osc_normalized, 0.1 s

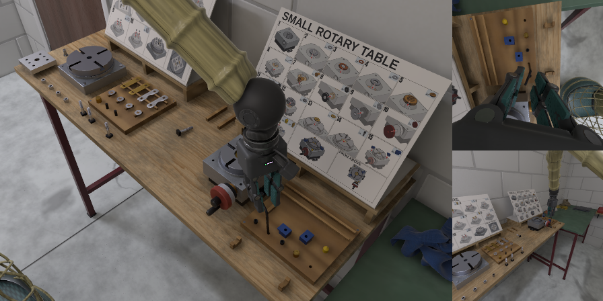R 628 -665 988, 3 -10 -99, -89 45 -7, 24. Base. Camera 181 -946 1650, 53 45 -71, 65 -76 0

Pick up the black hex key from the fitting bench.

[-0.004, -0.006, -0.030, -0.010, -0.009, -0.014, 0.75, 0.000, 0.000, 0.000]
